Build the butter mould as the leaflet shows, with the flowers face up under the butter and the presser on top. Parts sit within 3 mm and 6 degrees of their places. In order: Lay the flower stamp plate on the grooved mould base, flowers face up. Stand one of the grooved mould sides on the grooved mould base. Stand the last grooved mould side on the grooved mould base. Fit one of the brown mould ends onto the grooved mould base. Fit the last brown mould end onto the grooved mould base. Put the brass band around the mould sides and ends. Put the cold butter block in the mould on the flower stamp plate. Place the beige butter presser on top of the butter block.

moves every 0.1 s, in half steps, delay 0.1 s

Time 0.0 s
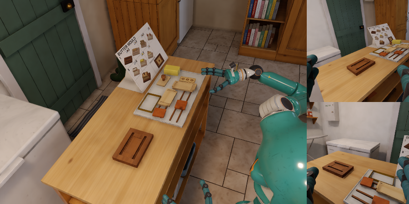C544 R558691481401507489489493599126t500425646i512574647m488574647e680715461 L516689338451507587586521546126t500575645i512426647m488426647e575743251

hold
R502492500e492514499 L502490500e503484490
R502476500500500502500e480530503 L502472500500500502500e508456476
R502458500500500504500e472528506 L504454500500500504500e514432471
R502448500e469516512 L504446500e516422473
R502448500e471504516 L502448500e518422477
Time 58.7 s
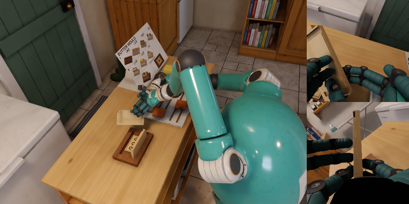C544 R468718455449531420434546559005t500490644i512512646m488512646e573713504 L469707463421556526521485597083t500550645i512449647m488451646e526612408

R464520465547466517500 L526484498t500505500e487484483
R463522459549468517500 L540474499t500511500m500497500e472480474
R461526457549470517500 L523492510t500517499e463500487
R470520464537476509500 L507508519t500526499e478512502
R486504475 L499508518498504500500t500532499e490510505
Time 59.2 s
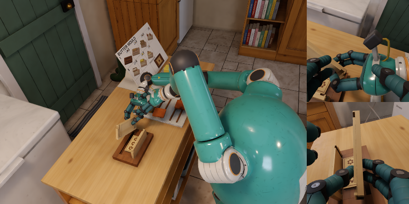C544 R459726449466555423412510546006t500490644i512512646m488512646e554701496 L472704461421556525520484597066t500532644i512449647m488449647e520610404

R497496482512500499500 Lt500535499
Lt500538498
Lt500540496
Lt500542495
Lt500543493
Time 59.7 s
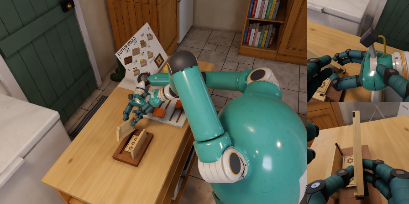C544 R459726450468553422411510544005t500490644i512512646m488512646e553701496 L472705461421556525520485597073t500539645i512449647m488449647e519610404

L503500514t500544492
L512488503t500544490e493492489
R494496476 L523476486t500543490e480484475
L524474470t500539489e466480464
L513476453500504504500e453484457
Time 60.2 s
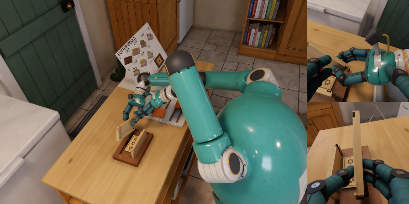C544 R459726449468554422411510543005t500490644i512512646m488512646e553701496 L475702456421556525521485597096t500562644i512449647m488449647e517608401

L491490431498504506500t500495502e429496449
L472504420498506506500t500474508e406510439
L447504428499506508500t500472508e398524433
R498500500504500500500 L428512437499504508500t500482503e399538431
R493514487514494501500 L418518444497504508500e405544425
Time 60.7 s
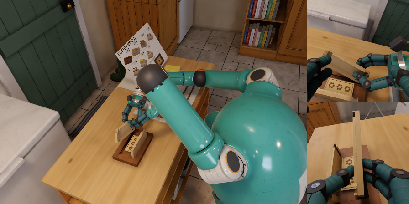C544 R459726447467559427412508546005t500490644i512512646m488512646e552699496 L465701437419551529526488596090t500556645i512449647m488449647e491611382

R485518479526490504500 L413516448497506510500e408552413
R485522479524492504500e482490493 L413514448499506508500e415560398
R493528485516494503500e489492487 L414518446497504508500t500499500e425568391
R496512494 L413514448499504510500e440568386
L413514450499506510500e460562391
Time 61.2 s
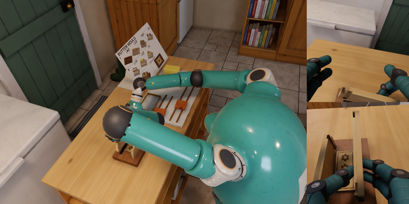C544 R456731443469570435409498541005t500490644i512512646m488512646e548697494 L443705424417546532531492595087t500553645i512449647m488449647e472624360

L413524448497506508500e473554400
L411514448499506508500e488544407
L411514448499506508500e496538416
R500500500 L411514448499506508500e503526432
L411516448497506508500
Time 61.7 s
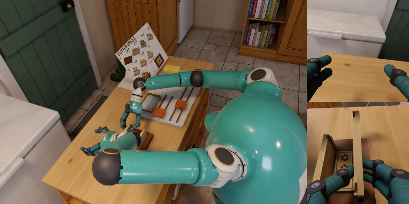C544 R456732443469570435409498541005t500490644i512512646m488512646e548696493 L418710410416540535537496593086t500552645i512449647m488449647e465638333

L411512448499506508500
L413520448498506506500e503530458
L419516452497504508500e503532460
L452508471
L485500489
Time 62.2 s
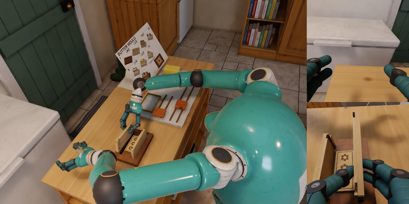C544 R456732443469570435409498541005t500490644i512512646m488512646e548696493 L395714396415535538541500591086t500552645i512449647m488449647e466645321

hold
hold
hold
hold
R500502504510500495500
R501506508519498489500
